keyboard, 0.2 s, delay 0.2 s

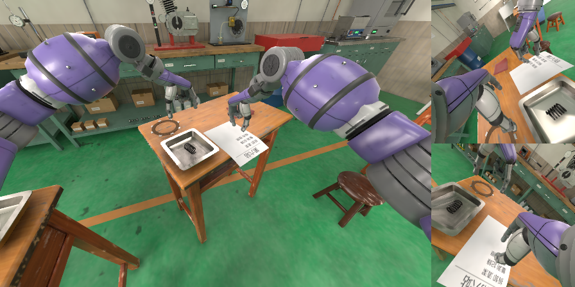R 77 282 414, 4 100 -6, -61 7 79, 17, tips 15 22 124, 15 66 125, 6 44 74, -10 40 66. L -110 241 444, 1 100 1, -77 1 -64, 57, tips 15 2 124, 15 -96 125, 6 -44 74, -10 -40 66. Head 25 42. Camera 1099, 0 66 75, 100 0 0

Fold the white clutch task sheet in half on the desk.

R> a2 f7 w3 x1 thumb 0 -8 3 index -1 12 2 middle 0 0 2 ring 0 0 1 L> x1
